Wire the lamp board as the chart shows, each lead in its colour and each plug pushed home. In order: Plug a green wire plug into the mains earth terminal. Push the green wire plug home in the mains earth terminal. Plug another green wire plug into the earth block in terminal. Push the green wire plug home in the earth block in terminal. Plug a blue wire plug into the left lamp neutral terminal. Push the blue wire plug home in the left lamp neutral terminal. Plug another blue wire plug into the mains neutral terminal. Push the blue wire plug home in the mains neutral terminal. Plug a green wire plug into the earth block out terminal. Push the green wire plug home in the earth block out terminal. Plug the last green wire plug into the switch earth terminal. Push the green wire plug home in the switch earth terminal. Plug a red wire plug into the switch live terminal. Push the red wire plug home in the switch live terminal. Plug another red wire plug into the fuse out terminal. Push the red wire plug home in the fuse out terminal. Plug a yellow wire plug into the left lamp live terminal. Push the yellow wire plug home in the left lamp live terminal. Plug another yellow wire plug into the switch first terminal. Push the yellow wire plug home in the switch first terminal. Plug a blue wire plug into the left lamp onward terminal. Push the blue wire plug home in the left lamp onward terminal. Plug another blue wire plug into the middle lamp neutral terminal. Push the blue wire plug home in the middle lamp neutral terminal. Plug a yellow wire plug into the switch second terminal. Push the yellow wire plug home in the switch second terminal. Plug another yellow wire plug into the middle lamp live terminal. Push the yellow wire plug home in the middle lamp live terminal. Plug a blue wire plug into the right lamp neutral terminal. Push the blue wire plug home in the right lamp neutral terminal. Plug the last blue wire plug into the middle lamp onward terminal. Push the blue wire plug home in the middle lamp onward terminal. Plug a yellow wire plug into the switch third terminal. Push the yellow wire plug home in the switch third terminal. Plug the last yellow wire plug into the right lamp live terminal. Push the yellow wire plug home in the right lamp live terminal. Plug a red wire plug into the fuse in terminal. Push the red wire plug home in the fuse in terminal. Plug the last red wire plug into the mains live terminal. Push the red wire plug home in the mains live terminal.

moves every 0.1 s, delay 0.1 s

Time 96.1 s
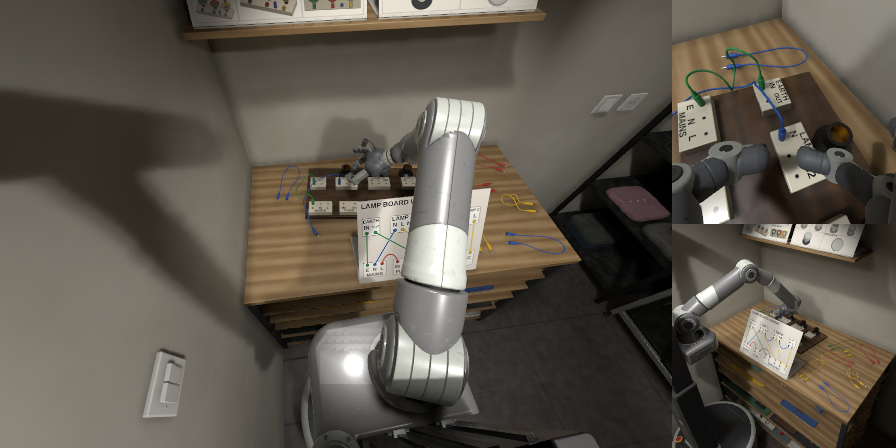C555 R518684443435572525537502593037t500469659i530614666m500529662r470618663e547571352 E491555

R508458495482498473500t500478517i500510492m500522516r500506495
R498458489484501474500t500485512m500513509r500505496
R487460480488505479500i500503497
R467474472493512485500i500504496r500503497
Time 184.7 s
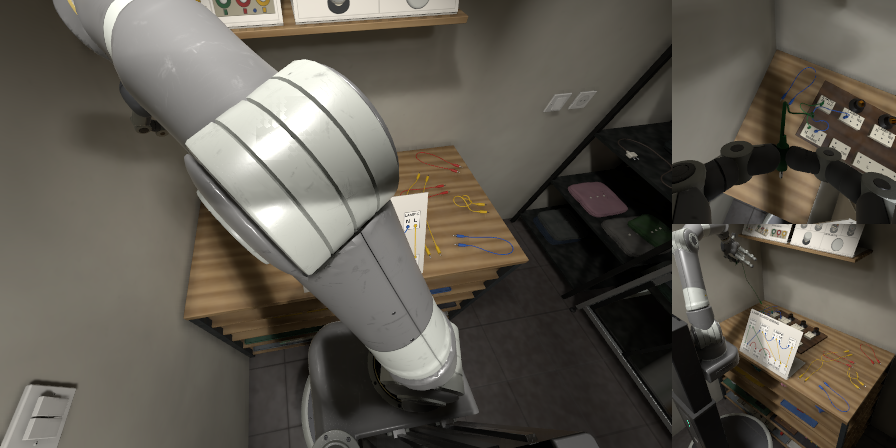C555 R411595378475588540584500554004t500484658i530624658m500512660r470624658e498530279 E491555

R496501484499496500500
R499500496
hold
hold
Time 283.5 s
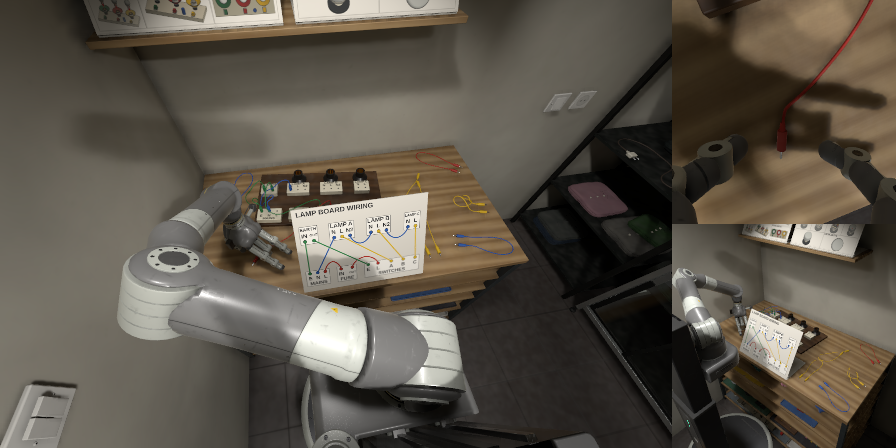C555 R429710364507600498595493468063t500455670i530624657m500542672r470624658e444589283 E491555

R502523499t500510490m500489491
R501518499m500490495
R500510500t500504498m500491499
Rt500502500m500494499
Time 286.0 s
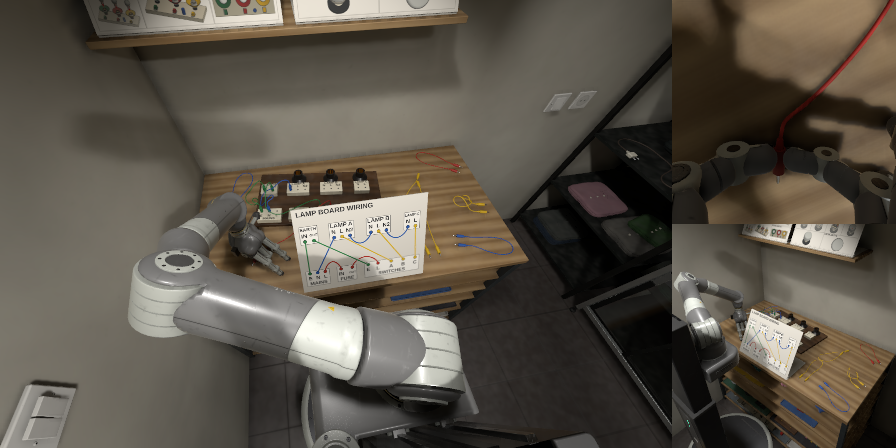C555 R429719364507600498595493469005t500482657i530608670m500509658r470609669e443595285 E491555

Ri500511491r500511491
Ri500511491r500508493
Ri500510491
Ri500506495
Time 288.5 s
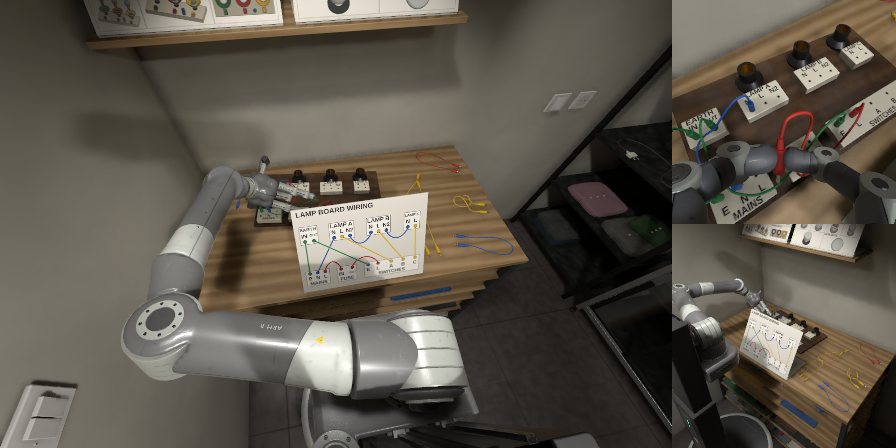C555 R455680411538571560585499448004t500482657i530626655m500509658r470623658e439612274 E491555

R534530517510503495500
R529533510507502496500
R521533503504501498500
R513531498
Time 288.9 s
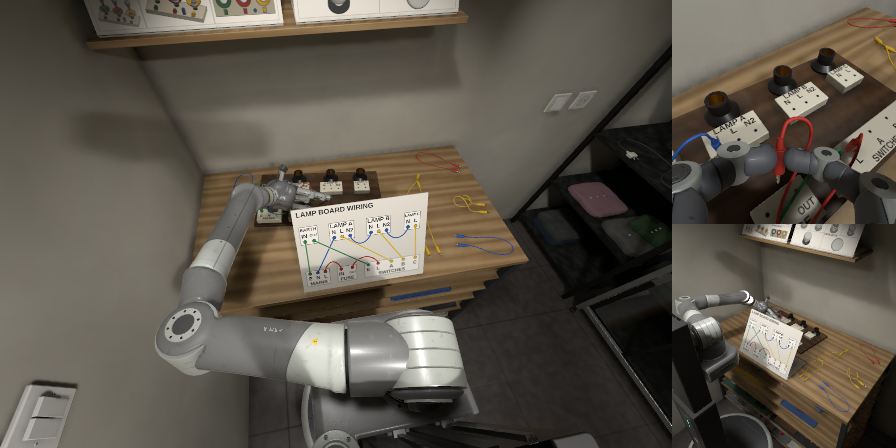C555 R469691420546558567583500444004t500482657i530626655m500509658r470623658e439631277 E491555

R507521493
R504511489
R502504492
hold
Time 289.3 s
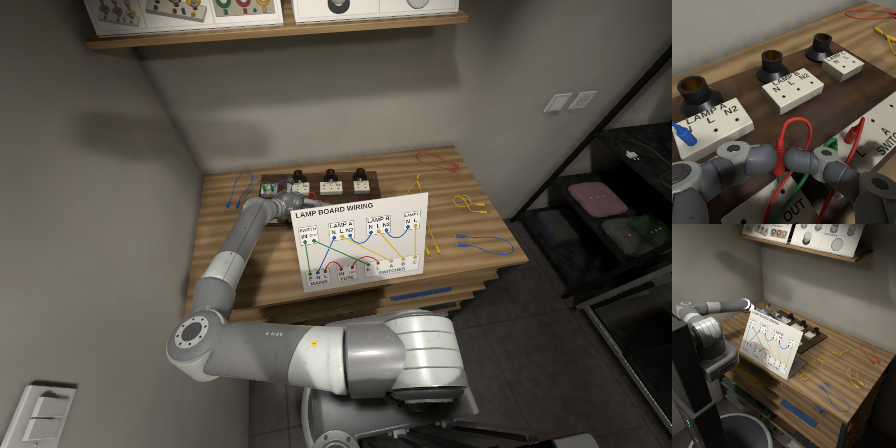C555 R473701417546557568583500444004t500482657i530626655m500509658r470623658e440637274 E491555

R500501500
hold
hold
R498499504
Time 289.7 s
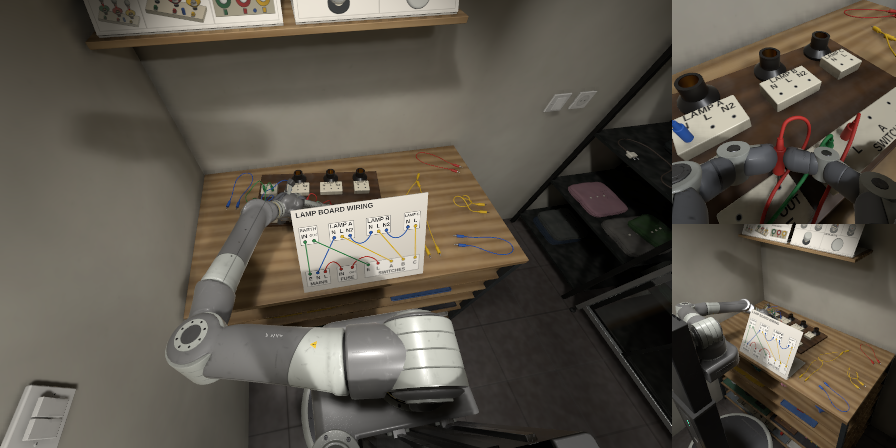C555 R473701417546557568583500444004t500482657i530626655m500509658r470623658e440637274 E491555

R496500507
R497503507
R499506504
R501505501
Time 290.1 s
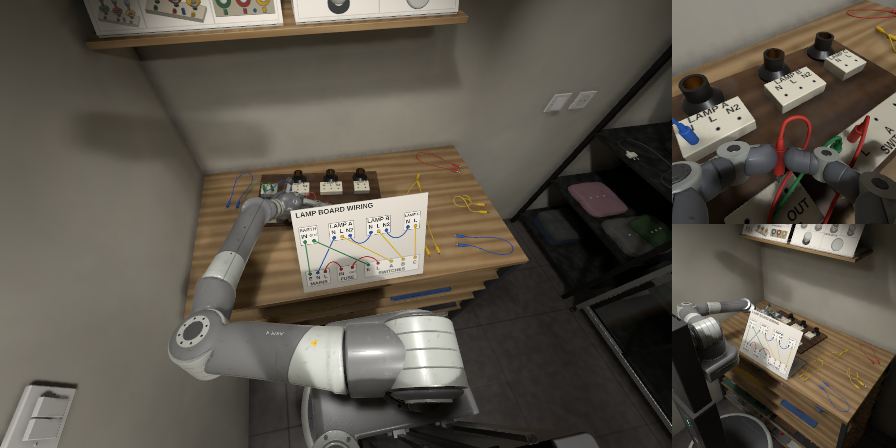C555 R472702419546557568583500444004t500482657i530626655m500509658r470623658e440638276 E491555

R504503497
R505501495
R504500495
R502500497
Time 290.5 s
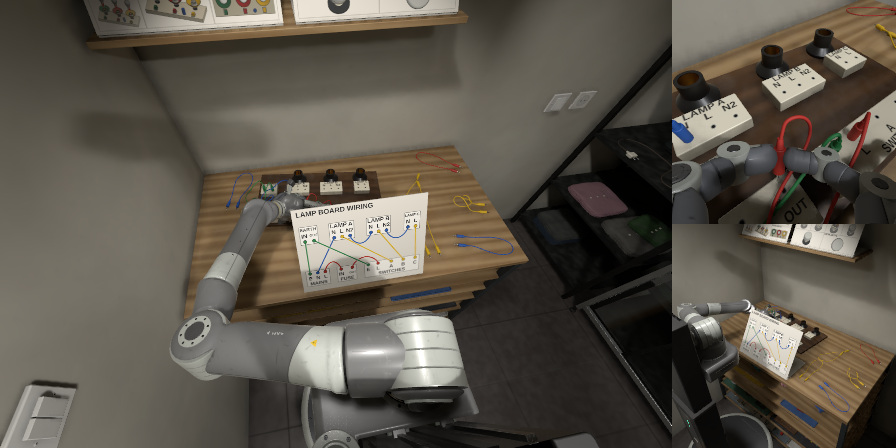C555 R473703418546557568583500444004t500482657i530626655m500509658r470623658e440639276 E491555

hold
hold
hold
R500500497501500499500
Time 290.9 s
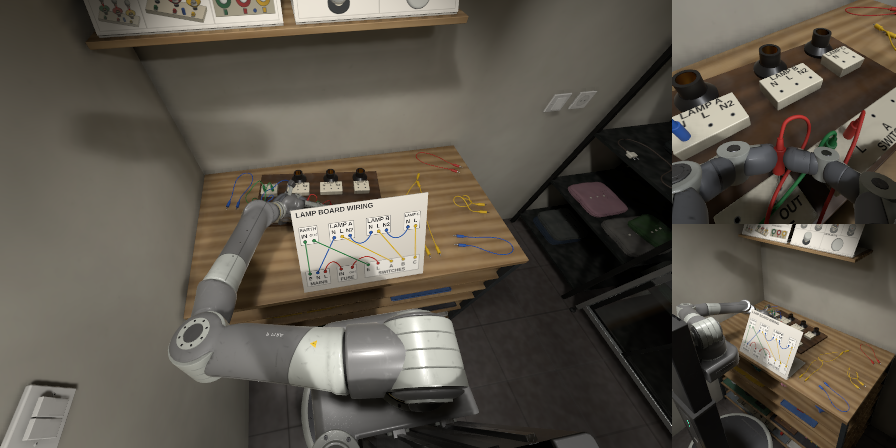C555 R473703417546557568583500444004t500482657i530626655m500509658r470623658e440638275 E491555

R500501495
R500503497
R500504500
R499505500
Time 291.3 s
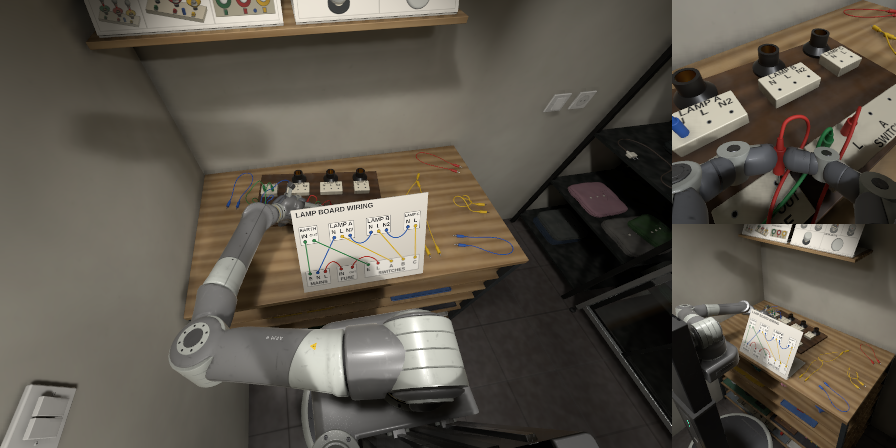C555 R473704416547556569583500444004t500482657i530626655m500509658r470623658e440640273 E491555

R498503497
R497501496498500501500
R497500496497500503500
R498501496496500503500
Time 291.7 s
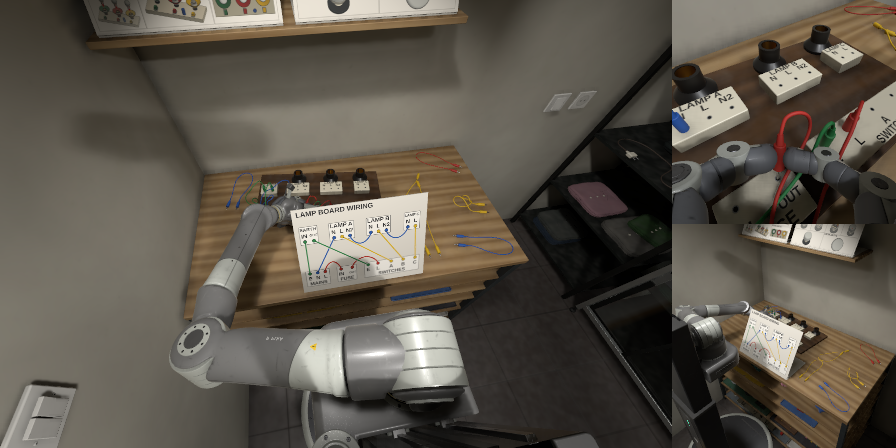C555 R472704415546557568583500444004t500482658i530626655m500509658r470623658e440640273 E491555

R496501495495500503500
R496501495495500503500
R497502495495500503500
R497503495496500503500
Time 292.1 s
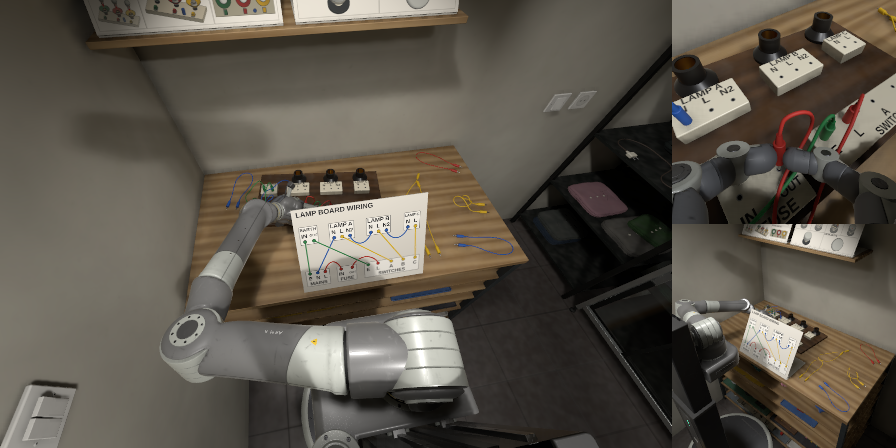C555 R471704413543564564583500444004t500481658i530626655m500509658r470623658e439630275 E491555

R497503496496500503500
R499503497
R500503498
R500504498499500500500
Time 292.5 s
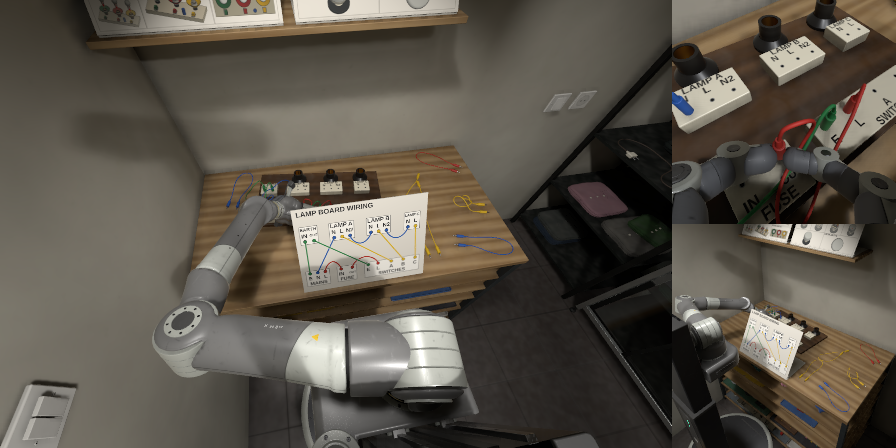C555 R470705412541568561583501444004t500481658i530626655m500509658r470623658e438627276 E491555

R500504498
R500503499
hold
hold
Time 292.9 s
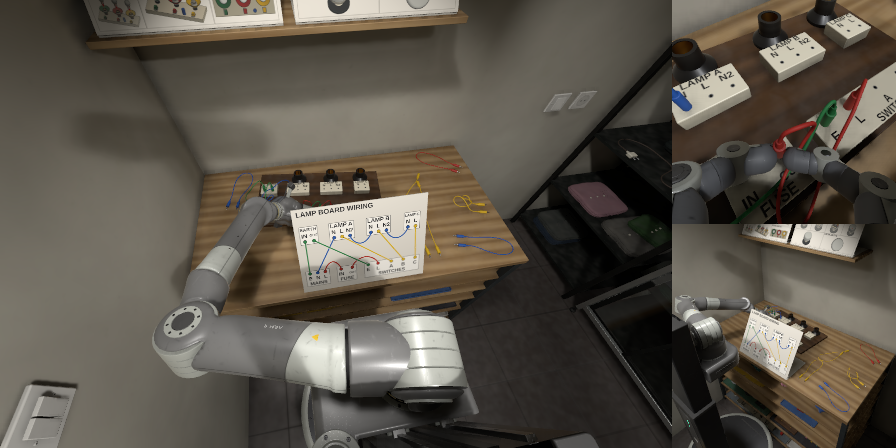C555 R470706411541568561583500444004t500481658i530626655m500509658r470623658e438627276 E491555

hold
Rt500501500i500498501m500509502
R501501500m500510502
Ri500499501m500511502
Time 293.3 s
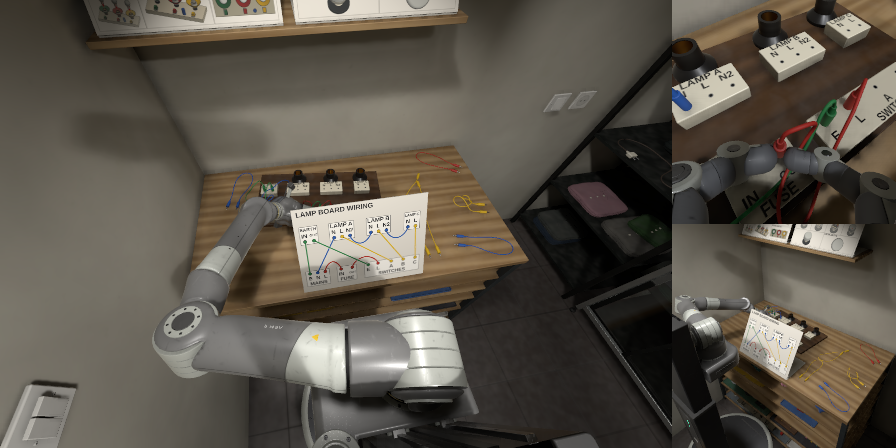C555 R470706411541568561583500444006t500482657i530625657m500511658r470623658e439627276 E491555

Rm500508502
R501496501502500499500
R502489503505500496500t500499500
R502486504507500495500m500501501
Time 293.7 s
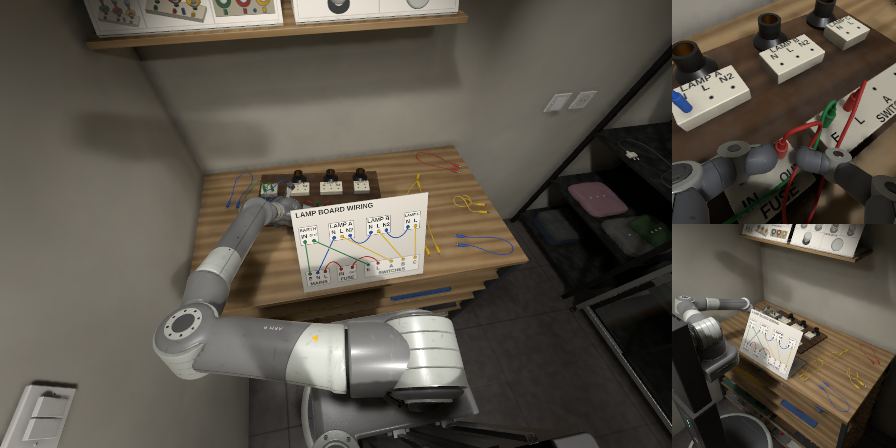C555 R470704412543565563583500444015t500482658i530625657m500521661r470623658e439630274 E491555

R501486503508500495500m500498500
R501491502506500496500m500496499
Rm500496499
hold
